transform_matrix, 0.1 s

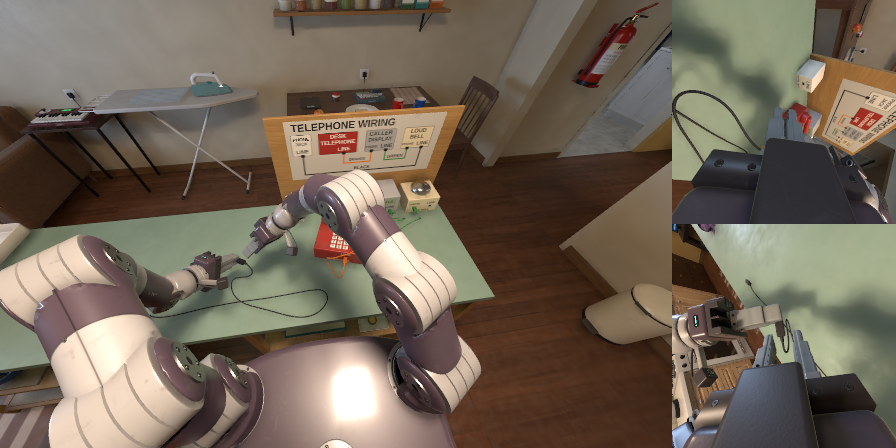R 438 196 187, -9 71 -69, 71 -45 -55, 27. L 437 264 153, 71 -41 -57, 49 -29 82, 7. Base. Camera 19 -8 775, 64 -9 -76, -14 -99 0
right matrix: 0.703 0.707 -0.085 0.438 0.538 -0.448 0.714 0.196 0.466 -0.547 -0.695 0.187; gripper: 0.027
left matrix: 0.502 0.493 0.711 0.437 0.865 -0.286 -0.413 0.264 0.000 0.822 -0.570 0.153; gripper: 0.007
base: 0.000 0.000 0.000

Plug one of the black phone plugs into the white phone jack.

right matrix: 0.691 0.714 -0.111 0.431 0.544 -0.413 0.730 0.212 0.476 -0.565 -0.674 0.176
left matrix: 0.503 0.493 0.710 0.437 0.864 -0.285 -0.414 0.264 -0.001 0.822 -0.569 0.154; gripper: 0.000
